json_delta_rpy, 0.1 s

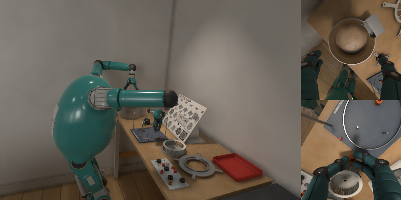R 410 -116 100, 0 2 -100, 74 68 1, 8, tips 0 -12 145, 12 13 146, -12 12 147. L 381 419 225, 0 0 -100, 76 -65 0, 126, tips 0 75 145, 12 -74 147, -12 -74 147. Base. Camera -115 -1180 615, 39 89 -25, 92 -38 8

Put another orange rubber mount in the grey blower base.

{"right": {"position": {"x": 10.6, "y": 21.6, "z": -2.9}, "rotation": {"roll": 0.1, "pitch": 0.0, "yaw": 8.6}, "grip": 0.00}}
